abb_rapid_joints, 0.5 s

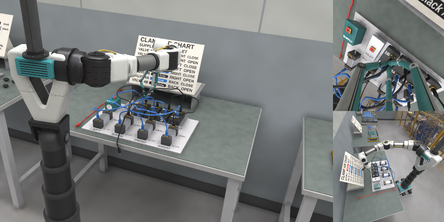R joints 82 36 -93 47 -77 91 -76, 621 -257 965, -24 18 -95, -10 -98 -16, 2, tips 0 -8 200, 6 2 199, -6 5 200. Torso joints 459. Base. Camera -1025 -635 1803, 86 14 -48, 18 -98 5
MoveAbsJ [81.6,36.0,-93.1,46.5,-76.9,91.3,-75.9], vmax, fine, tool0;
g_MoveTo 2.3;
Set_thumb [0.0,-8.3,200.4];
Set_index [6.1,1.5,198.7];
Set_middle [-5.9,5.4,200.4];
Set_torso [459.3];
Set_base [0.0,0.0,0.0];

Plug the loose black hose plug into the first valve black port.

MoveAbsJ [80.9,35.8,-93.1,46.2,-77.0,90.7,-76.2], vmax, fine, tool0;
g_MoveTo 0.0;
Set_thumb [0.0,1.2,196.8];
Set_index [-3.6,-2.0,195.6];
Set_middle [4.9,-3.4,196.0];
Set_base [0.0,-0.2,0.0];
